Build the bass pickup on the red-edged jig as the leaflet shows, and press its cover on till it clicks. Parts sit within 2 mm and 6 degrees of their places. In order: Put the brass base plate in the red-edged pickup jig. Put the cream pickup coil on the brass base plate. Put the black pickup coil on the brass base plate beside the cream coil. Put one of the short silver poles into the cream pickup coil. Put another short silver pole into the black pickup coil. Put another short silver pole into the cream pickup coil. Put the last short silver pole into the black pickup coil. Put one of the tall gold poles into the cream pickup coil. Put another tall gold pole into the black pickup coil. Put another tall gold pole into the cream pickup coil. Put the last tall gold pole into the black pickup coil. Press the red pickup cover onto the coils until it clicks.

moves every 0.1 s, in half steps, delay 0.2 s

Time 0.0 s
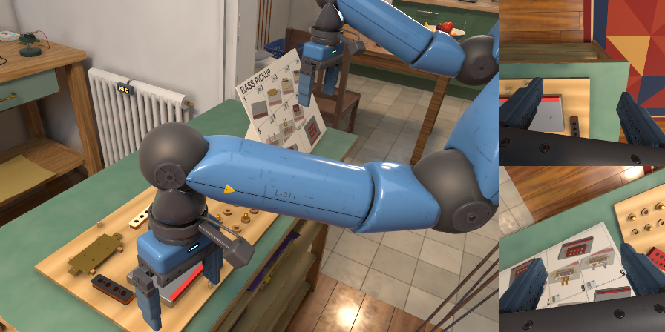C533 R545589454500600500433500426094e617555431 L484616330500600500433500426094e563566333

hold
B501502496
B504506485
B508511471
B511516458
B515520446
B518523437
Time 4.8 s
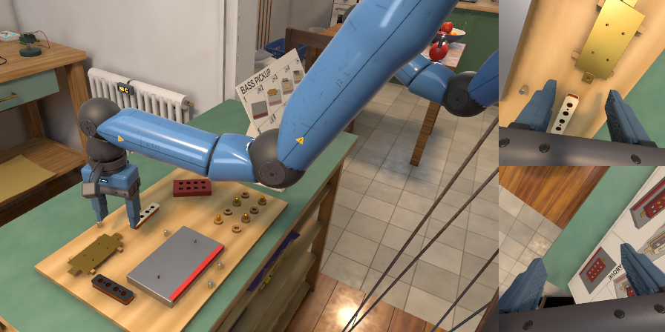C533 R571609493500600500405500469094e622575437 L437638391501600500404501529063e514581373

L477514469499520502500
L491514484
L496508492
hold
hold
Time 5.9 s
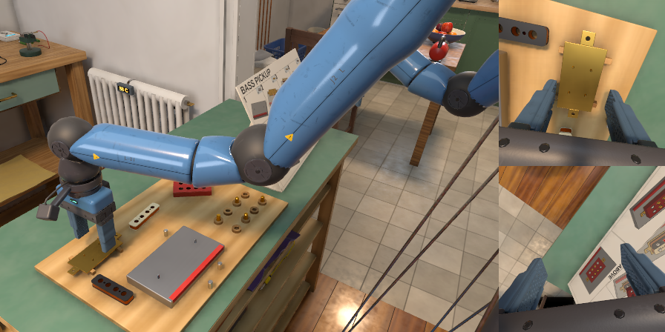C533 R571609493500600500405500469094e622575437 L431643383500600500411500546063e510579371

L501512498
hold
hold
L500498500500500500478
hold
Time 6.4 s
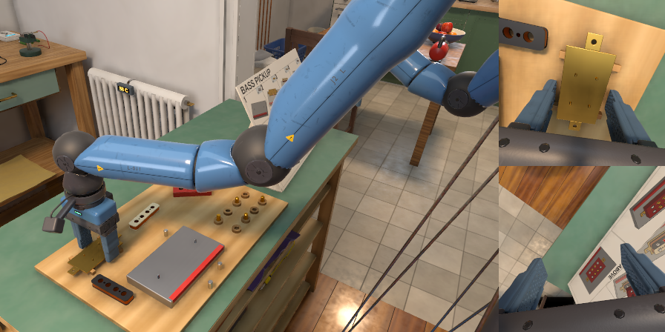C533 R571609493500600500405500469094e622575437 L431648382500600500411500545063e510580370

hold
hold
hold
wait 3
L500482500
L506464502
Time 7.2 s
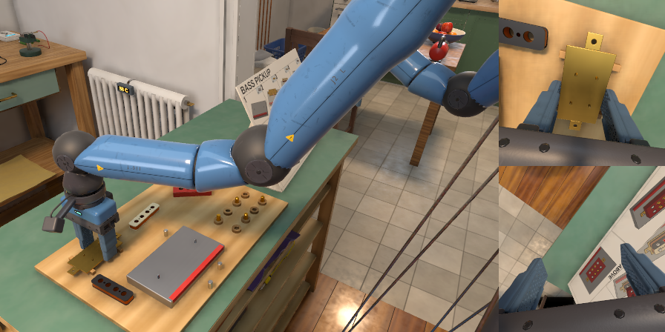C533 R571609493500600500405500469094e622575437 L431648382500600500411500545052e510580370

L529448497500502500500
L558446493
L584466489501504498500
R503498499 L602490487
L608502487498504499500
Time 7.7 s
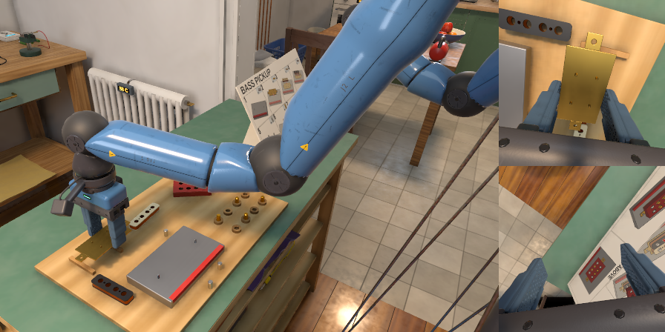C533 R571609493500600500405500469094e622575437 L442637381499600500412499547052e521585369

L606504488498504499500
L594504491501504498500
L577504493
L554508496501502498500
L537510496
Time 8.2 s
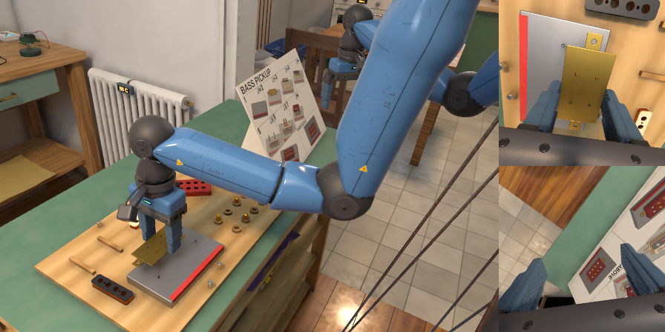C533 R571609493500600500405500469094e622575437 L467637378499600500413500550052e543591366

L522512497
L509512499
L504506501
hold
hold
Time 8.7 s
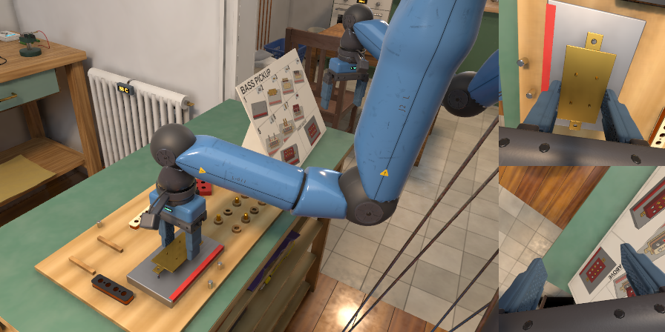C533 R571609493500600500405500469094e622575437 L474640378500600500414500550052e552592364

hold
L499502497
L497506497
L498508499
L500508500
L503510499
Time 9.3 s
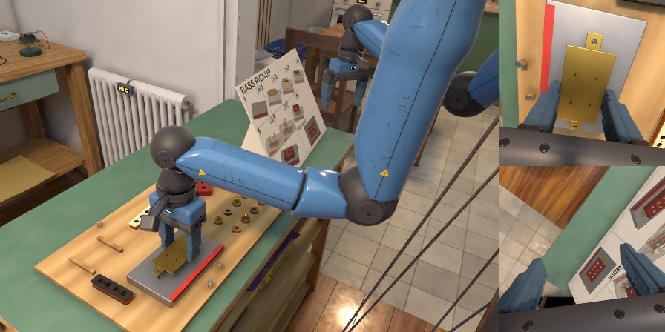C533 R571609493500600500405500469094e622575437 L474641378500600500414500550052e552592364

L503510499
L500510500
L502510501500500500500
L502508501
hold
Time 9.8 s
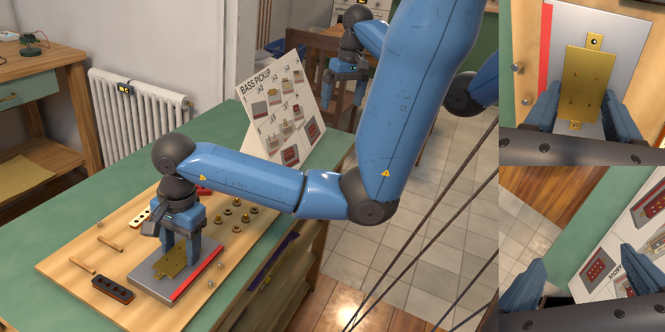C533 R571609493500600500405500469094e622575437 L474644378500600500414500550052e552592364

hold
L500498500
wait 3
L500500500500500500515
L500500500500500500509
hold
hold
L502498501
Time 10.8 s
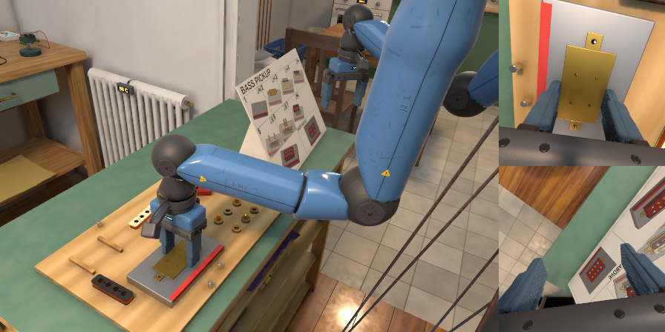C533 R571609493500600500405500469094e622575437 L474645378500600500414500550056e552592364

L502484501
L499468504
L477468530500498500500
L453476562500496500472
L437486582500494500500
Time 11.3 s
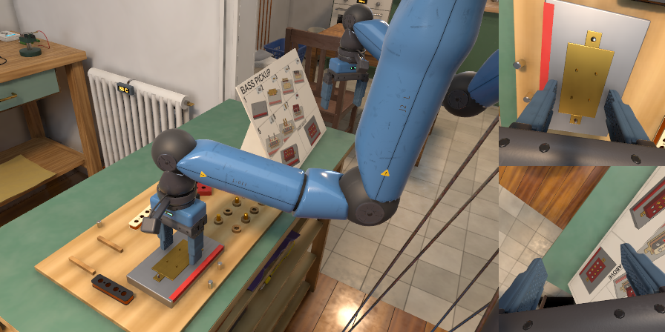C533 R571609493500600500405500469094e622575437 L474642378500600500414500550061e552592364

L430494586500494500500
L431498582500494500500
L437500576502494501500
L447506566502496501500
L455514554502496501500
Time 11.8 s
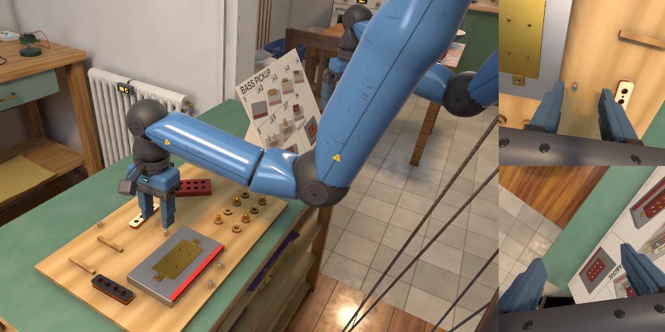C533 R571609493500600500405500469094e622575437 L456638401500600499411501545033e528587374

L470518532
L485520514
L497514503
L500504500
hold
